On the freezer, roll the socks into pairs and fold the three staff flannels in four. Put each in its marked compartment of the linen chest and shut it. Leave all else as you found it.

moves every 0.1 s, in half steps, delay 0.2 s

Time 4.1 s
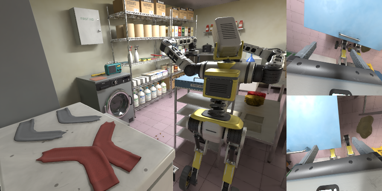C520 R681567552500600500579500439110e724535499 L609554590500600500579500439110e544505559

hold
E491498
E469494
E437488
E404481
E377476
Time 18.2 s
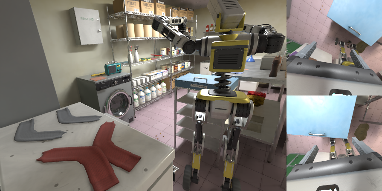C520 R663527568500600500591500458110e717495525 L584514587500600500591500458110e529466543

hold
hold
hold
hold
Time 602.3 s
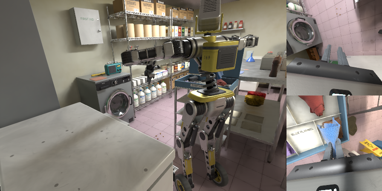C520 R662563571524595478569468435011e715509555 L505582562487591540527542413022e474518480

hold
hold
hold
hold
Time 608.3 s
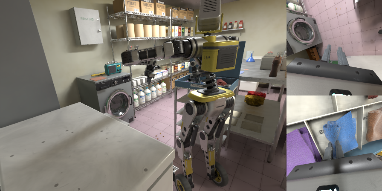C520 R634605597525594477569466436011e680526582 L505582562487591540527542413022e474518480

R502512499512500514500e528494489
R501512497512500513500
R502510499510500509500
R502508499507500508500
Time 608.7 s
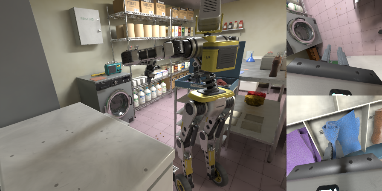C520 R634608597516598485571478433011e686525580 L505582562487591540527542413022e474518480

hold
hold
hold
R498508501501500502514
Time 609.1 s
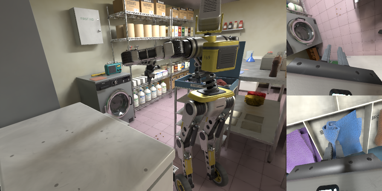C520 R634608597512599489572483433011e689524579 L505582562487591540527542414022e474518480

R494512502503500503515
R493510505504500505500
R493506505505500507510
R496504502505500507500
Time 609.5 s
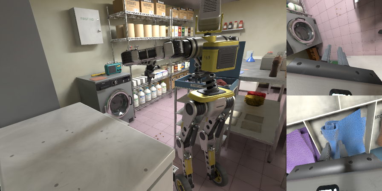C520 R633609597511599490572485433026e688525579 L506582562487591540527542413022e474518480

R501500497504500505510
R507496495504500505500
R510490492504502505511
R511484491503502503500
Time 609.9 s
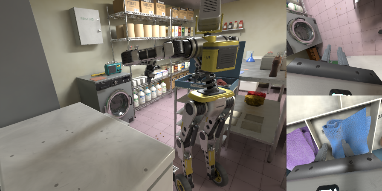C520 R633609597507600493573490432046e690525578 L505582562487591540527542414022e474518480

R510480492503500503503
R507478495
R504478498501500502500
R500476500501500502500
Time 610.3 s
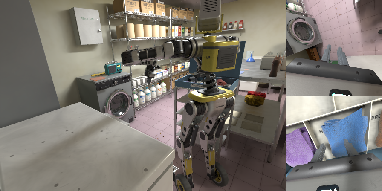C520 R635605596504600496573494432060e695523575 L505582562487591540527542413022e474518480

R501472497
R501466497
R500464500
R501460502
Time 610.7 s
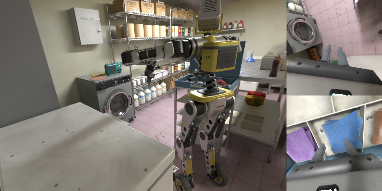C520 R635599595504600496573495432060e697521574 L505582562487591540527542413022e474518480

R502458499501500502500
R502456499
R500454500e507478497
R499460498
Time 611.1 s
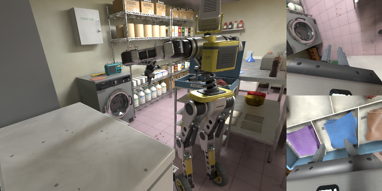C520 R636591595503600497573496432060e699518572 L505582562487591540527542413022e474518480

R499470498
R500486500
R500496500
hold
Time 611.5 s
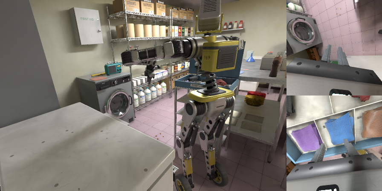C520 R636583595503600497573496432060e701515572 L505582562487591540527542414022e474518480

hold
R501496502502496499500
R501490502503492501503
R503480503503484503500
R507470506505478502494
R509458507505472502500
